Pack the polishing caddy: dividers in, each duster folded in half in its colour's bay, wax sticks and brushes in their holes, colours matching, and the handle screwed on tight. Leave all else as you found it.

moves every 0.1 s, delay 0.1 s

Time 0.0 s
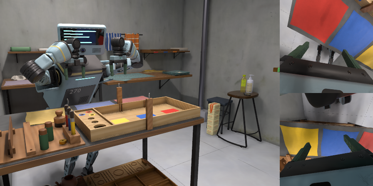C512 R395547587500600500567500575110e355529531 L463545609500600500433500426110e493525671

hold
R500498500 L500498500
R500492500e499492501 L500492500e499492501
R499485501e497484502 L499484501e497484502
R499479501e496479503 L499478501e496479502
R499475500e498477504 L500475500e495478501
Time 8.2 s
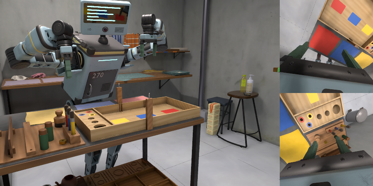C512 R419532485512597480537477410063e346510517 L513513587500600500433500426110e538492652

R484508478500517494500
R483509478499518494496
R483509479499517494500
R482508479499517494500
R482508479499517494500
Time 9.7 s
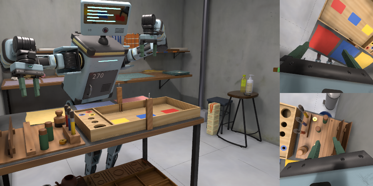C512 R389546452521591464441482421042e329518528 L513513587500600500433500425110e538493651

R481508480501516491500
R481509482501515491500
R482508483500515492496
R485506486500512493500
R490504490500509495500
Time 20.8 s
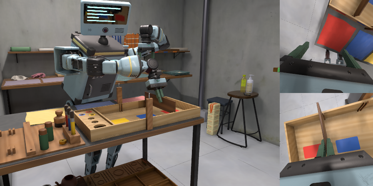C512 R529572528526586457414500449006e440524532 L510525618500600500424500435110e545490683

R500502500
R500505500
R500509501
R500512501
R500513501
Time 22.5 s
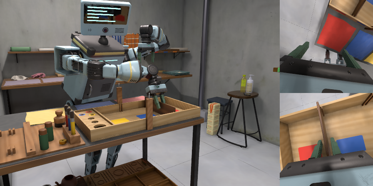C512 R529581528526586457414500449029e440528532 L510525618500600500424500435110e545490684

hold
R500489500
R499477500
R499465501
R498458501
R495453499e496473496
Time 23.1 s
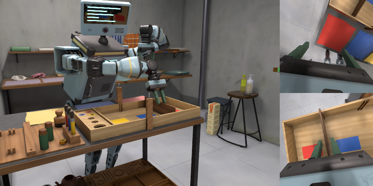C512 R529572529526586457414500449029e440523532 L510525618500600500424500435110e545490683

R490456496
R478468489
R467481482
R461489477
R459494476
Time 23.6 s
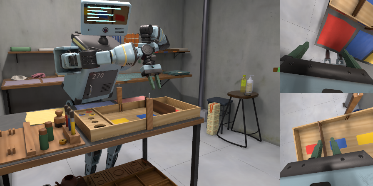C512 R519552524526586457414500449029e432513525 L510525618500600500424500435110e545490684

R458496476
R458496476
R459496476
R460497477e458498487
R459497477e456498489
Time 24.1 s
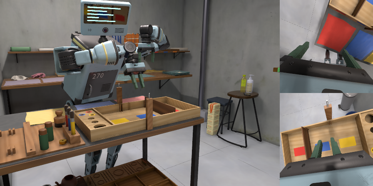C512 R497549511526586457414501449029e409513513 L510525618500600500424500435110e545490684

R458497477e456500492
R458498475e454502494
R460499474
R458503476
R458498477
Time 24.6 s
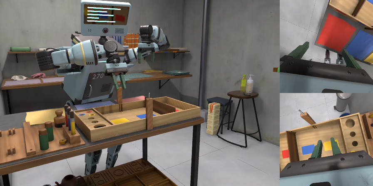C512 R474548497526586457414500449029e385514509 L510525618500600500424500435110e545491683

R457501477
R458501476
R458502475e458501510
R459502475
R459501476
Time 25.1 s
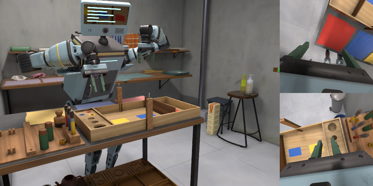C512 R451548484526586457414501449029e361516511 L510525618500600500424500435110e545490683

R457503477
R457499477
R458499477
R459500476
R460501475
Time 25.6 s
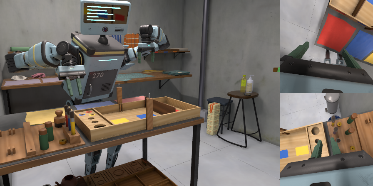C512 R428549470526586457414500449029e342517519 L510525618500600500424500435110e545489684

R460501475
R459501475e482504513
R459503476
R459504477
R459505477499501501500
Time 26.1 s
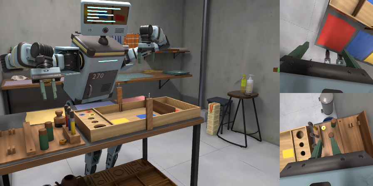C512 R405550456526586457414501449029e331518526 L510525618500600500424500435110e545490683

R458508476499501502500
R458509475499501502500
R459510475e495503503
R459510476499501502500e498504502 Le499498501
R460509477
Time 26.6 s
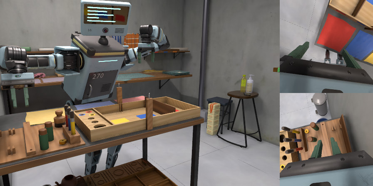C512 R383554443524587456413498450029e326518530 L510525618500600500424500435110e545490683

R468507482499501501500
R477507487499501501500
R488503493499501501500
hold
hold
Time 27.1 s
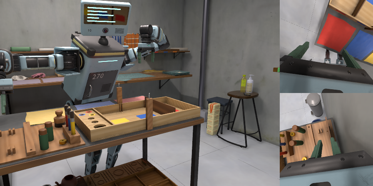C512 R367558434521586454413496451029e326518530 L510525618500600500424500435110e545489684

hold
R500506499
R499512498500499500504
R498519496
R497524495500499500500
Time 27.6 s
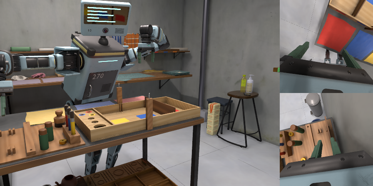C512 R367560434521586454413495451030e327518530 L510525618500600500424500435110e545489684

R497526496500498500497
R497525497
R498524498
R500524499
R499520499
